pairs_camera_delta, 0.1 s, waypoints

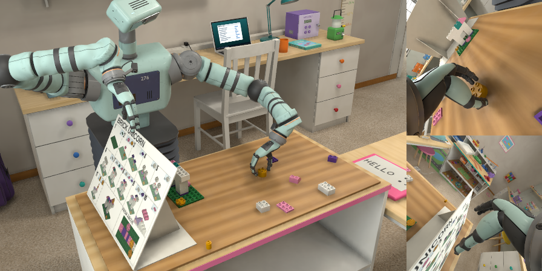R -205 -37 1133, 5 90 43, 47 36 -81, 81, tips 13 -10 103, 18 89 104, 3 89 105. L 210 124 1450, 3 91 41, 89 -22 41, 44, tips 13 -11 105, 20 -67 106, 5 -68 106. Base. Camera 797, -4 -89 -45

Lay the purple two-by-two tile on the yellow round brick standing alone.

R: position x=+0 y=+0 z=+0 rotation rx=-0.1 ry=-0.1 rz=+0.1 thumb thumb_x=+0 thumb_y=+0 thumb_z=+0 | L: position x=-1 y=-30 z=-15 rotation rx=+0.2 ry=-0.1 rz=+0.1 grip=+1 thumb thumb_x=+0 thumb_y=-1 thumb_z=+0 index index_x=+0 index_y=+1 index_z=+0 middle middle_x=+0 middle_y=+1 middle_z=+0
